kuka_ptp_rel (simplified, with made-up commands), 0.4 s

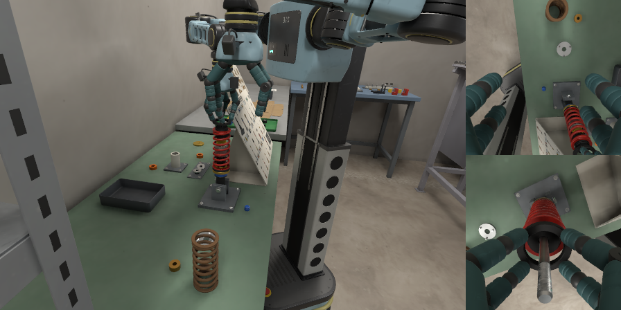R joints 88 3 -95 99 -93 86 60, 339 84 297, 0 -1 -100, -80 -61 0, 29, tips 20 -22 129, 19 24 130, -19 24 130, -19 -22 130. L joints 101 84 -90 123 -83 98 6, 378 341 393, 0 0 -100, 84 -55 0, 77, tips 19 47 131, 19 -47 131, -19 -47 131, -19 47 131. Torso joints 807. Base. Camera 550 828 511, -29 -87 -40, -95 31 3

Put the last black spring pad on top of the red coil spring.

R: PTP_REL {A1 -1.13, A2 -0.04, A3 -1.39, A4 -0.52, A5 -1.31, A6 -1.27, A7 -0.26}
R: GRIP(14.5)
L: GRIP(77.3)
